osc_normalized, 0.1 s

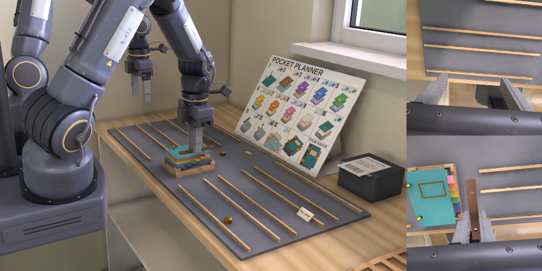R 423 -79 107, -1 0 -100, 1 -100 0, 13. L 413 282 160, -1 0 -100, 1 -100 0, 85. Base. Camera -88 -1059 552, 45 82 -35, 88 -48 1

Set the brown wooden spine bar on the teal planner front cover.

[0.016, 0.150, 0.000, 0.000, 0.000, 0.000, 0.86, -0.001, 0.002, 0.000, 0.000, 0.000, 0.000, -0.55, 0.000, 0.000, 0.000]
